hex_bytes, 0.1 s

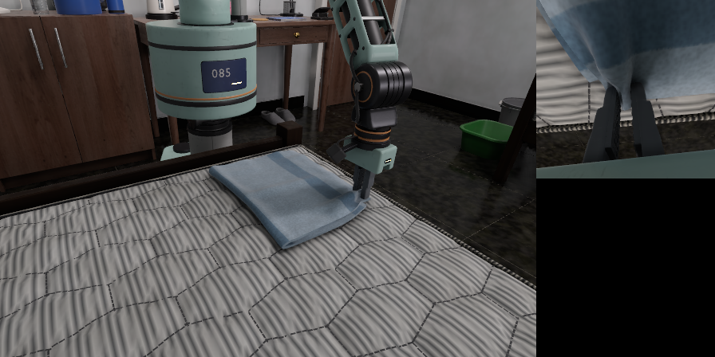R 194 366 559, 0 100 -1, -58 1 82, 10. Camera 914, 1 50 87, 100 -2 0

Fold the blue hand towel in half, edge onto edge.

7FC8057BE800800800EF4
